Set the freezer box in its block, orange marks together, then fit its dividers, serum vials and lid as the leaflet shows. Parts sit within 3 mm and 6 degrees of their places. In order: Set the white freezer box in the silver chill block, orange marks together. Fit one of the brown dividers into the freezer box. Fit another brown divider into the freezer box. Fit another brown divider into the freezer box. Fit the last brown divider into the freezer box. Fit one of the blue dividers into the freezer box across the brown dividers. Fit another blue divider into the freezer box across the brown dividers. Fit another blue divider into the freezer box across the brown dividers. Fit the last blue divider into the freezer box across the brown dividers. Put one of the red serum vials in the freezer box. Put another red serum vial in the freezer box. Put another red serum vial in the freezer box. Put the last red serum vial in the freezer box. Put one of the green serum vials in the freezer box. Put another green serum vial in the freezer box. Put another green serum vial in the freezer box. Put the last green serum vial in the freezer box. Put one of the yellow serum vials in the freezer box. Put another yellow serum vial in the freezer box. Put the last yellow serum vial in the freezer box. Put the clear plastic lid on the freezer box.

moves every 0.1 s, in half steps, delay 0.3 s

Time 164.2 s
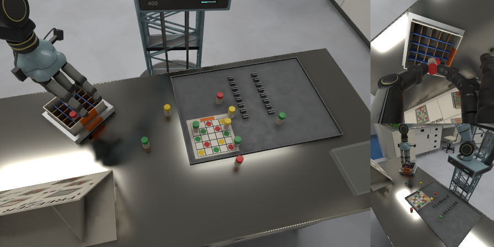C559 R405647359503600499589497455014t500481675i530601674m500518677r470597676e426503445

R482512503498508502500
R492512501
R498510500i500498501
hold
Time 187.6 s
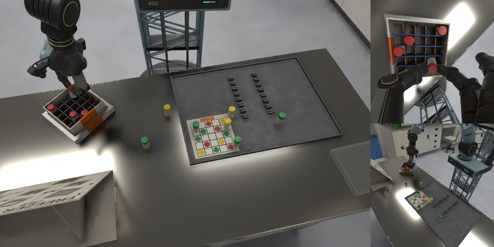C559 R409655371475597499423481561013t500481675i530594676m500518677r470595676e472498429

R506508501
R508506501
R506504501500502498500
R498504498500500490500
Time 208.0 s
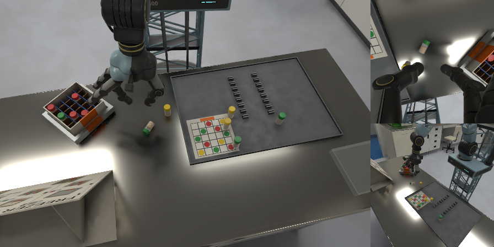C559 R463650356493599488400493499033t500471676i530625657m500527678r470624657e480493438

R499504496493456495500e464502502
R501504494493456493500e465504499
R501504494495456493500e465506495
R501504492495454493500e465508493
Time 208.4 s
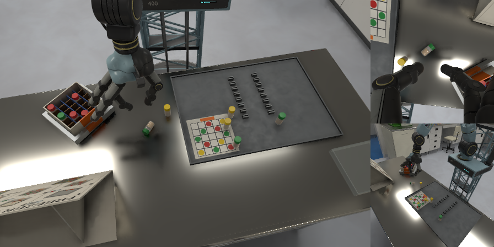C559 R463651354502598480408494461034t500470676i530625657m500528678r470624657e471493439

R498502490495454491500e460510490
R498504490495452491500
R498506490494446489500
R500506490496438488500
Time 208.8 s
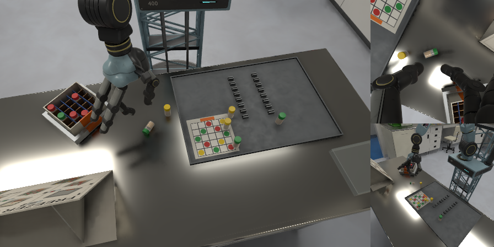C559 R463652353513597479426495433034t500470676i530625657m500528678r470624657e464494438

R498508490498434486500
R500508488498434486500
R500508488500434486500
R500508488502432486500
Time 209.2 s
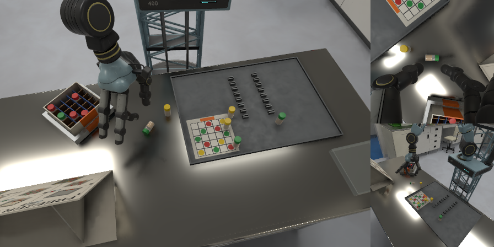C559 R464653351527595483458496409034t500470676i530625657m500528678r470624657e452498435

R502508486504432487500
R502508486506434487500
R504508485506434489500
R504508485509434491500
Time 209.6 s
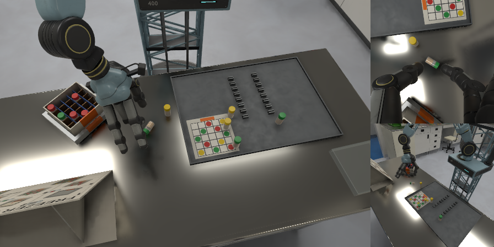C559 R464655349540591501507497400034t500470676i530625657m500528678r470624657e440506427

R504508485509432491500
R506510487509434493500
R504514489509444495500
R507520491510454496500
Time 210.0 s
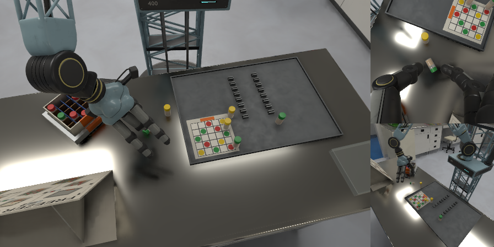C559 R465656346541587526554499416034t500470676i530625657m500528678r470624657e434518415

R505530495506470499500
R502536500502484500500
R500530502
R500520500
